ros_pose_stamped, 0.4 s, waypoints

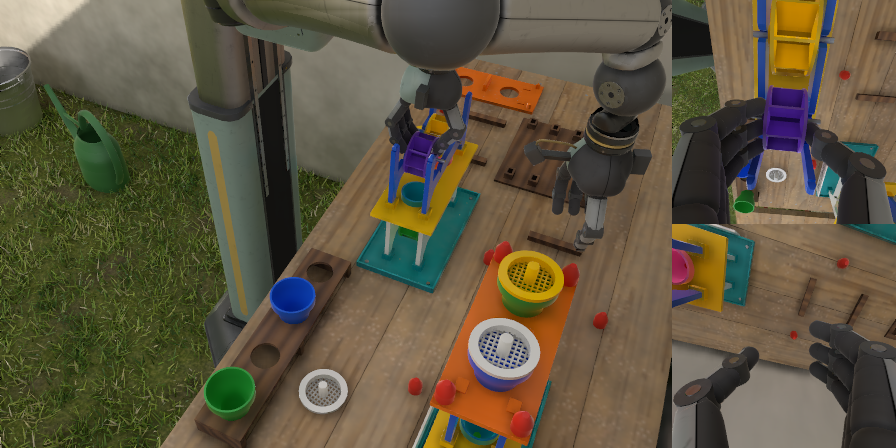R 546 -167 263, 0 0 -100, -34 94 0, 49, tips 0 -34 145, 23 33 147, 0 33 147, -23 33 147. L 282 -78 251, -3 1 -100, 100 -1 -3, 33, tips 0 26 144, 23 -24 147, 0 -25 146, -23 -25 147. Base. Camera 530 -895 943, -31 62 -72, 90 44 -1
right_pose: {position: {x: 0.5457, y: -0.1675, z: 0.2627}, orientation: {x: -0.173, y: 0.985, z: 0.002, w: 0.002}}
right_gripper: {position: 0.0489}
right_thumb: {thumb_x: 0.0000, thumb_y: -0.0340, thumb_z: 0.1447}
right_index: {index_x: 0.0230, index_y: 0.0325, index_z: 0.1469}
right_middle: {middle_x: 0.0000, middle_y: 0.0326, middle_z: 0.1467}
right_ring: {ring_x: -0.0230, ring_y: 0.0329, ring_z: 0.1468}
left_pose: {position: {x: 0.2820, y: -0.0777, z: 0.2513}, orientation: {x: -0.709, y: -0.705, z: 0.010, w: 0.014}}
left_gripper: {position: 0.0331}
left_thumb: {thumb_x: 0.0000, thumb_y: 0.0260, thumb_z: 0.1445}
left_index: {index_x: 0.0230, index_y: -0.0244, index_z: 0.1466}
left_middle: {middle_x: 0.0000, middle_y: -0.0247, middle_z: 0.1464}
left_ring: {ring_x: -0.0230, ring_y: -0.0250, ring_z: 0.1466}
base: {forward: 0.0000, left: 0.0000, turn_left: 0.000}

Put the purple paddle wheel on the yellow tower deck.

right_pose: {position: {x: 0.5457, y: -0.1675, z: 0.2627}, orientation: {x: -0.173, y: 0.985, z: 0.001, w: 0.002}}
right_gripper: {position: 0.0496}
right_thumb: {thumb_x: 0.0000, thumb_y: -0.0343, thumb_z: 0.1447}
right_index: {index_x: 0.0230, index_y: 0.0327, index_z: 0.1469}
right_middle: {middle_x: 0.0000, middle_y: 0.0324, middle_z: 0.1466}
right_ring: {ring_x: -0.0230, ring_y: 0.0326, ring_z: 0.1468}
left_pose: {position: {x: 0.2835, y: -0.0803, z: 0.2433}, orientation: {x: -0.703, y: -0.711, z: 0.010, w: 0.014}}
left_gripper: {position: 0.0179}
left_thumb: {thumb_x: 0.0000, thumb_y: 0.0121, thumb_z: 0.1405}
left_index: {index_x: 0.0230, index_y: -0.0160, index_z: 0.1445}
left_middle: {middle_x: 0.0000, middle_y: -0.0173, middle_z: 0.1444}
left_ring: {ring_x: -0.0230, ring_y: -0.0166, ring_z: 0.1445}
base: {forward: 0.0001, left: 0.0000, turn_left: 0.000}
